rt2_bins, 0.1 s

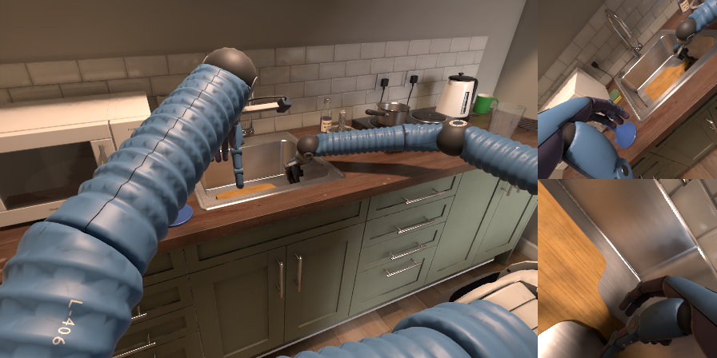R 938 84 41, -5 -10 -99, 100 0 -5, 60, tips 15 4 144, 24 79 142, 6 79 142, -9 31 71. L 518 477 403, 0 0 -100, -100 0 0, 116, tips 15 27 139, 23 -111 142, 6 -111 142, -11 -112 137. Camera -56 623 711, 80 -33 -49, -38 -92 -1

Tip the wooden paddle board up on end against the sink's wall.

0 129 129 126 128 128 128 124 128 128 128 128 128 128 128 128 128 128 128 128 128 128 128 128 128 128 0 128 128 128 128 128 128 128 128 128 128 128 128
